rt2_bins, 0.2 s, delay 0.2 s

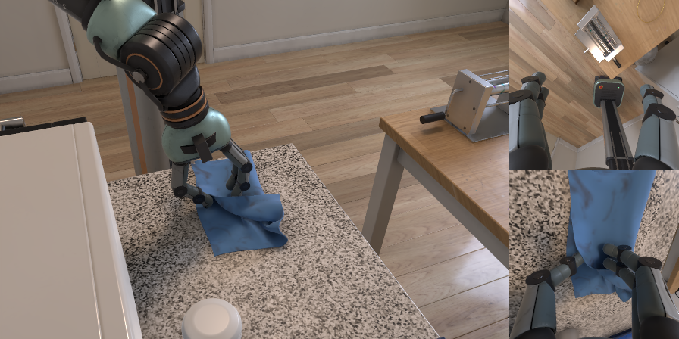R 336 -480 25, 18 18 -97, 68 68 26, 25, tips 0 -22 145, 12 20 147, -12 21 147. L 656 236 291, 0 0 -100, 0 -100 0, 126, tips 0 75 145, 12 -74 147, -12 -74 147. Camera 580 -924 474, -31 72 -63, 91 41 2

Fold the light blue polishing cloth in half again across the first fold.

0 128 127 135 123 133 128 184 128 123 128 128 132 128 128 132 128 128 128 128 128 128 128 0 128 128 128 128 128 128 128 128 128
